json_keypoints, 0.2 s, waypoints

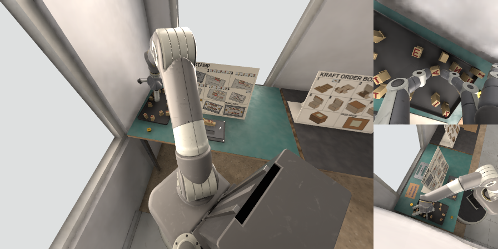R 646 -209 40, 13 8 -99, 86 -51 7, 21, tips 0 -24 176, 30 125 157, 0 21 179, -30 124 157. Base. Head -42 54. Camera -6 107 679, 43 -40 -81, -68 -74 0
{"arm": {"points": [630.6, -218.7, 159.1, 628.1, -198.8, 39.0, 663.6, -219.9, 41.9], "thumb": [0.0, -23.7, 175.7], "index": [30.3, 124.5, 157.2], "middle": [0.0, 21.1, 178.5], "ring": [-30.3, 124.4, 157.2]}, "base": [0.0, 0.0, 0.000], "head": [-0.741, 0.944]}

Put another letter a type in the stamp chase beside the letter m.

{"arm": {"points": [630.6, -218.7, 159.5, 631.9, -201.0, 39.7, 659.9, -217.7, 42.0], "thumb": [0.0, -18.7, 175.7], "index": [30.3, 124.7, 157.2], "middle": [0.0, 15.1, 177.5], "ring": [-30.3, 124.1, 157.3]}, "base": [0.1, 0.0, 0.000]}
